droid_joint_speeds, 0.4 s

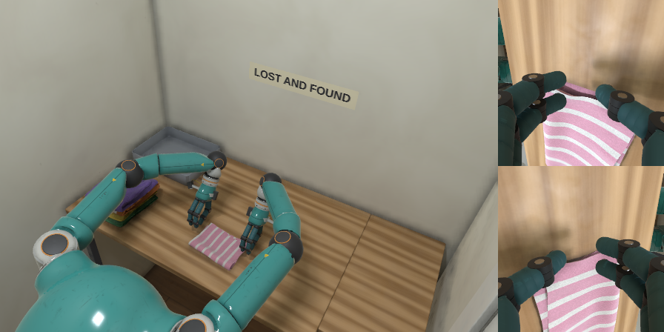R joints 125 42 -92 58 127 -107 -137, 531 -114 842, -54 0 -84, -84 0 54, 27, tips 0 -22 145, 12 22 147, -12 21 146. L joints 124 41 -89 57 -55 108 45, 529 103 843, -54 0 -84, 84 0 -54, 26, tips 0 22 145, 12 -21 146, -12 -21 146. Torso joints 330. Base. Camera -220 -518 1885, 68 38 -63, 51 -86 4

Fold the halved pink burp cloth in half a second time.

[0.17, 0.30, -0.04, 0.44, -0.07, 0.21, 0.11, 0.79, 0.000, 0.000, 0.000, 0.000, 0.000, 0.000, 0.000, 0.000, 0.000, 0.12, 0.30, 0.04, 0.46, -0.12, -0.20, 0.15, 0.79, 0.000, 0.000, 0.000, 0.000, 0.000, 0.000, 0.000, 0.000, 0.000, -0.007, 0.000, 0.000, 0.000]
